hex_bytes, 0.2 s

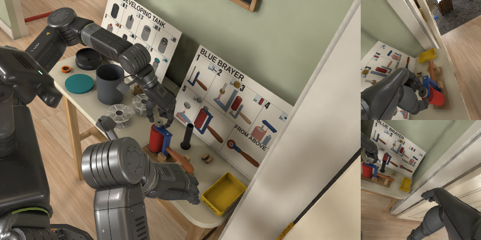R 46 578 327, 0 100 0, 90 0 44, 96, tips 15 -12 123, 21 106 124, 4 106 125, -13 107 122, -28 104 102. L 39 735 688, 0 100 0, -93 0 38, 20, tips 15 -22 125, 15 -72 125, 7 -43 74, -10 -40 66, -21 -39 59. Base. Camera 887, 11 72 69, 99 -15 0

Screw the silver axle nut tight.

8008008008008008000008008008008008008008008008008008008008008008007FD7FF8037F17FE392CA2800800800800800800800800800800800800800800800800800800
